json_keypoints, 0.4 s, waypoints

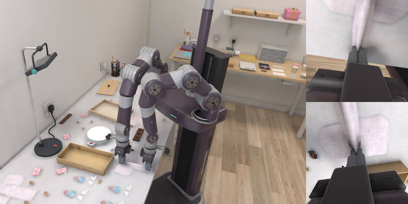R 387 -45 15, 0 0 -100, 81 59 0, 5. L 298 76 16, -1 0 -100, -81 -58 1, 6. Base. Camera 934 793 986, -57 -65 -51, -78 62 7
{"right": {"points": [387.1, -44.6, 135.2, 377.2, -51.9, 15.2, 397.4, -37.2, 15.3]}, "left": {"points": [298.7, 76.1, 136.0, 287.1, 68.2, 16.1, 308.5, 83.4, 15.9]}, "base": [0.0, 0.0, 0.000]}

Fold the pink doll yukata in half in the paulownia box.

{"right": {"points": [386.0, -44.7, 155.3, 378.1, -50.7, 35.3, 394.3, -39.0, 35.3]}, "left": {"points": [297.5, 76.0, 155.1, 285.6, 68.1, 35.2, 307.6, 83.8, 35.0]}, "base": [0.1, 0.1, 0.000]}
